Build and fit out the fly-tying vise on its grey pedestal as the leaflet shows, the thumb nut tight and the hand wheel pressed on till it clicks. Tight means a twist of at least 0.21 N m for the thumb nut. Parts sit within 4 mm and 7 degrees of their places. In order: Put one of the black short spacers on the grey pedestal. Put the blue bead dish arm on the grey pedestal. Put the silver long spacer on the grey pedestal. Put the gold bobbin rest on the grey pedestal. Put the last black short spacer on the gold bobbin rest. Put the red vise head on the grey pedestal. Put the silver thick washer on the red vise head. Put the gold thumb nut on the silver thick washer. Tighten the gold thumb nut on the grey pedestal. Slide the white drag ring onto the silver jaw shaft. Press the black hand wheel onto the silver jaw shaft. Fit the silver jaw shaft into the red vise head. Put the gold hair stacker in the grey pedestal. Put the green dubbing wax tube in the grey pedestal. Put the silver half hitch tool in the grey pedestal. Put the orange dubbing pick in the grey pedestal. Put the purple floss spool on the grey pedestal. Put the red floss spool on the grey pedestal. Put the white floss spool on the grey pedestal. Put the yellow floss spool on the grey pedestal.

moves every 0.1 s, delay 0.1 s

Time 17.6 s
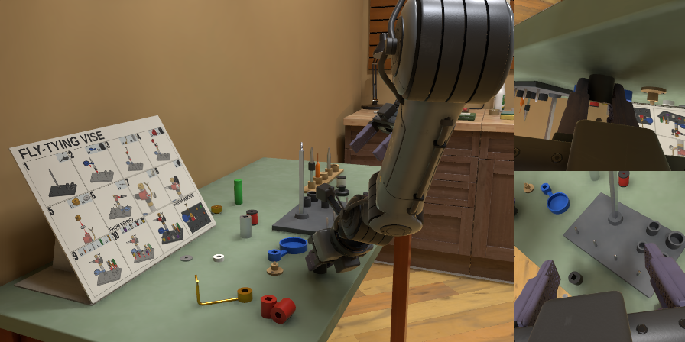C514 R564565546428564473465500594094e653488512 L527601473472564572407499464024e546503371

L501467502
L501466508500503500500
L501468514500506500500
L499472521500508500500
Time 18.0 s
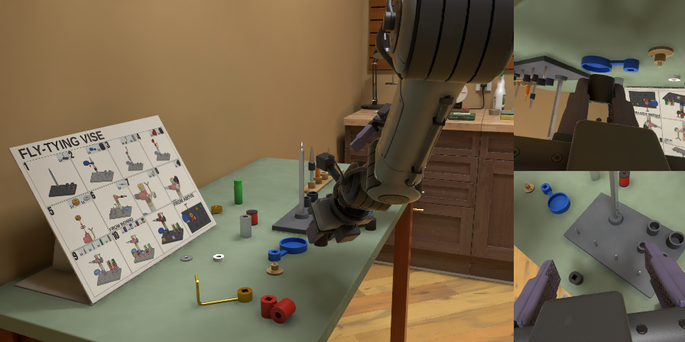C514 R565565546428564473465500594094e653488512 L528587475474564572406499467024e544497364

L498477527500511500500
L498479531500512499500
L498480532500512499500
L499479530501512500500
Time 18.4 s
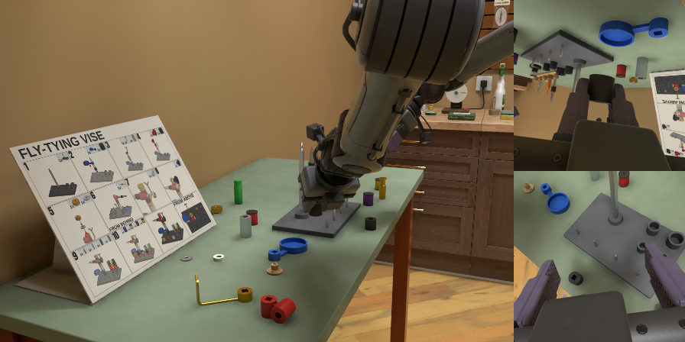C514 R564565546428564473465500594094e653488512 L527576487486564575402500482024e537497366

L499479527501513500500
L499478528500513500500
L499478529500512500500
L500479530500512500500
